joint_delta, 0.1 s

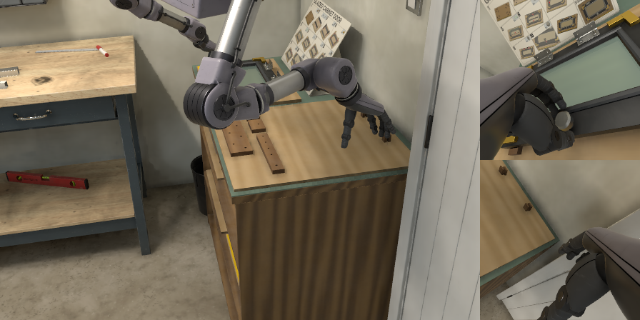R joints -42 14 136 0 -58 8, 256 -318 173, -1 -10 -100, 100 5 -2, 96, tips 15 -12 123, 26 105 124, 5 106 125, -16 106 122, -40 102 103. L joints -32 51 90 52 -21 -2, 302 557 63, -1 -1 -100, -100 1 1, 35, tips 15 -22 124, 23 -71 125, 5 -72 125, -11 -40 66, -27 -38 59. Torso joints 678. Base. Camera -613 -1240 843, 42 76 -51, 86 -50 -4

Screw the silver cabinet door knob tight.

R500499500500500499500t500500500 L499444501194477854501t500500500i500500500m500500500r500500500l500500500 B500500500
